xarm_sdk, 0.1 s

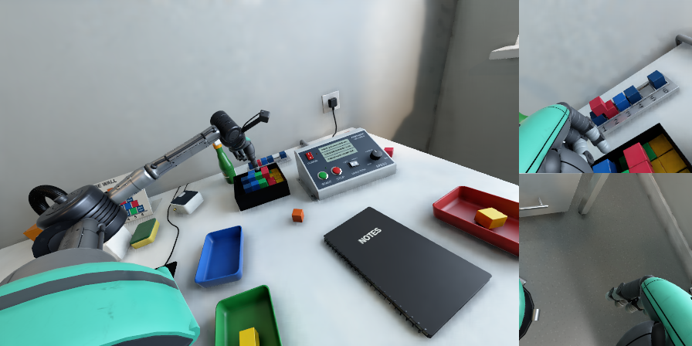R 168 -340 517, -33 0 -94, 94 0 -33, 96, tips 15 -12 123, 21 106 124, 4 106 125, -13 107 122, -28 104 102. L 563 545 842, 16 0 -99, -57 -82 -9, 19, tips 15 -23 124, 15 -70 125, 7 -43 74, -10 -40 66, -21 -39 60. Base. Head 48 15. Camera 232 69 1118, 51 72 -48, 69 -67 -28
right.set_servo_cartesian([167.8, -340.4, 516.7, -160.5, -0.2, 90.1])
right.set_gripper_position(850)
right.move_thumb(15.0, -12.0, 123.1)
right.move_index(21.1, 105.7, 124.2)
right.move_middle(4.0, 106.2, 125.3)
right.move_ring(-12.5, 106.7, 121.6)
right.move_little(-28.2, 104.4, 102.2)
left.set_servo_cartesian([563.3, 545.0, 842.0, -174.6, -7.8, -35.6])
left.set_gripper_position(168)
left.move_thumb(15.2, -22.8, 124.0)
left.move_index(15.2, -70.4, 124.9)
left.move_middle(6.7, -43.3, 74.2)
left.move_ring(-10.0, -39.8, 66.0)
left.move_little(-21.2, -38.8, 59.7)
base.move(0.0, 0.0, 0.0)
head.move(47.9, 15.0)

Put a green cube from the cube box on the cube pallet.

right.set_servo_cartesian([167.9, -340.5, 516.7, -160.6, -0.2, 90.1])
right.move_thumb(14.9, -11.9, 123.1)
left.set_servo_cartesian([544.5, 514.6, 839.7, -174.9, -9.7, -35.5])
left.move_thumb(15.3, -22.6, 124.0)
left.move_index(15.2, -69.8, 124.9)
left.move_middle(6.6, -43.4, 74.4)
left.move_ring(-10.1, -39.8, 65.9)
left.move_little(-20.9, -38.7, 59.7)
base.move(-0.1, 0.0, 0.0)
head.move(47.8, 15.1)
